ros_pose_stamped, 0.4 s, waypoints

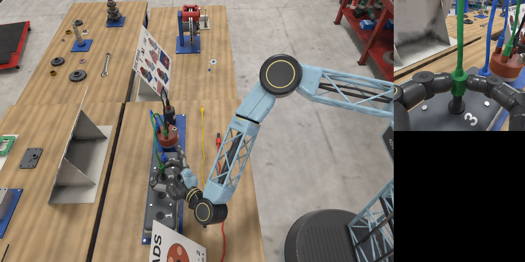R 919 -67 1010, 69 -69 -20, -71 -71 0, 14, tips 0 -20 158, 30 95 177, 0 17 160, -30 95 176. Camera 721 516 1928, 6 -64 -77, -100 -6 -3
pose: {position: {x: 0.9194, y: -0.0674, z: 1.0097}, orientation: {x: 0.717, y: -0.296, z: 0.583, w: 0.242}}
gripper: {position: 0.0137}
thumb: {thumb_x: 0.0000, thumb_y: -0.0200, thumb_z: 0.1580}
index: {index_x: 0.0303, index_y: 0.0951, index_z: 0.1765}
middle: {middle_x: 0.0000, middle_y: 0.0170, middle_z: 0.1602}
ring: {ring_x: -0.0303, ring_y: 0.0946, ring_z: 0.1758}

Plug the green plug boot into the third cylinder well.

pose: {position: {x: 0.9212, y: -0.0688, z: 1.0082}, orientation: {x: 0.700, y: -0.293, z: 0.601, w: 0.252}}
gripper: {position: 0.0000}
thumb: {thumb_x: 0.0000, thumb_y: -0.0028, thumb_z: 0.1478}
index: {index_x: 0.0303, index_y: 0.0950, index_z: 0.1766}
middle: {middle_x: 0.0000, middle_y: -0.0097, middle_z: 0.1431}
ring: {ring_x: -0.0303, ring_y: 0.0954, ring_z: 0.1759}
